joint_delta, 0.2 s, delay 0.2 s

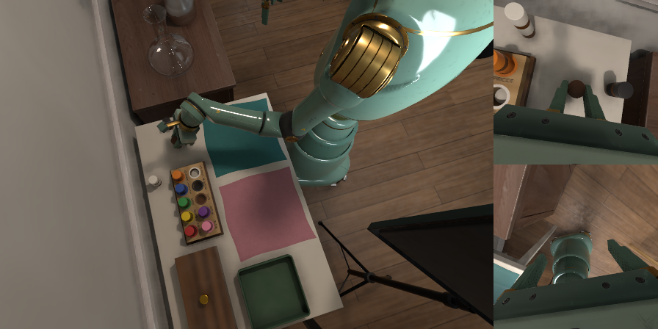R joints 89 33 -110 110 -126 84 -124, 392 -128 961, 0 0 -100, 0 -100 0, 110. L joints 13 4 22 94 15 -91 50, 460 455 865, 36 36 -86, 70 -71 0, 28. Torso joints 423. Base. Camera 81 637 1738, 13 -25 -96, -88 -48 0

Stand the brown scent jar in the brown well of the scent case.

L508493510526510463497492 B500500500
